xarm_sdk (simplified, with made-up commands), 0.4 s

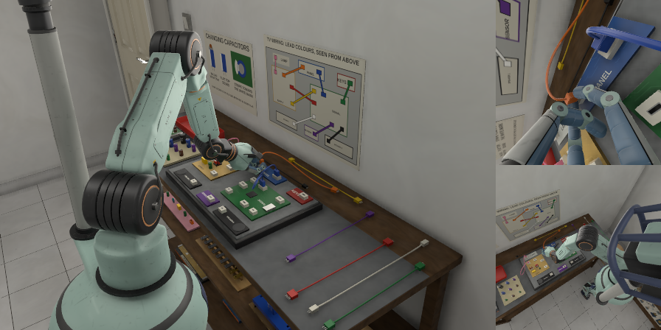R 525 349 55, 78 12 -62, -63 12 -77, 21, tips 0 29 102, 9 -5 143, -17 0 148. Base. Camera -134 -715 758, 43 76 -49, 84 -53 -8
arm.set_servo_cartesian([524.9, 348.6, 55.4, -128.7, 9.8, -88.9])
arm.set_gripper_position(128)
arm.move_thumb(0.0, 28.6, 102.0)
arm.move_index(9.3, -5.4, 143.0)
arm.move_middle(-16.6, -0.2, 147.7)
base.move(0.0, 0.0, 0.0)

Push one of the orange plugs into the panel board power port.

arm.set_servo_cartesian([526.3, 348.1, 51.7, -129.0, 9.6, -89.0])
arm.set_gripper_position(185)
arm.move_thumb(0.0, 27.9, 100.0)
arm.move_index(16.5, 0.0, 141.6)
arm.move_middle(-27.2, 7.1, 147.1)
base.move(-0.1, -0.1, 0.0)
